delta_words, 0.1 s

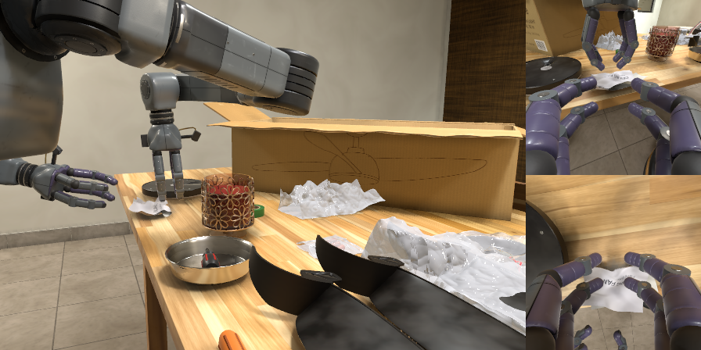R -242 249 1101, 7 100 2, 27 0 -96, 33, tips 22 -26 176, 22 26 176, -22 26 176, -22 -26 176. L -405 246 1085, 97 23 2, 2 0 -100, 50, tips 22 35 176, 22 -34 176, -22 -34 176, -22 35 176. Camera 296, 0 18 98, 100 0 0

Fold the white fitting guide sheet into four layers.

R down 8 tipaway 0 open 1t500500500i500501500m500499500r500501500 L right 0 open 1t500500500r500500500
